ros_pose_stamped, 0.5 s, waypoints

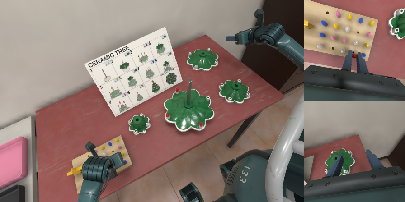R 633 -391 970, 84 -8 -53, -9 -100 0, 65. L 373 390 870, 31 0 -95, 0 -100 0, 14. Base. Camera 128 231 1518, 56 -13 -82, -43 -89 -15
right_pose: {position: {x: 0.6328, y: -0.3911, z: 0.9700}, orientation: {x: 0.874, y: -0.038, z: 0.484, w: 0.022}}
right_gripper: {position: 0.0651}
left_pose: {position: {x: 0.3726, y: 0.3904, z: 0.8704}, orientation: {x: -0.988, y: -0.002, z: -0.157, w: 0.000}}
left_gripper: {position: 0.0140}
base: {forward: 0.0000, left: 0.0000, turn_left: 0.000}

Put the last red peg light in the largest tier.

right_pose: {position: {x: 0.6329, y: -0.3911, z: 0.9698}, orientation: {x: 0.874, y: -0.038, z: 0.484, w: 0.022}}
left_pose: {position: {x: 0.3646, y: 0.3154, z: 0.9230}, orientation: {x: -0.988, y: -0.002, z: -0.155, w: 0.000}}
left_gripper: {position: 0.0096}
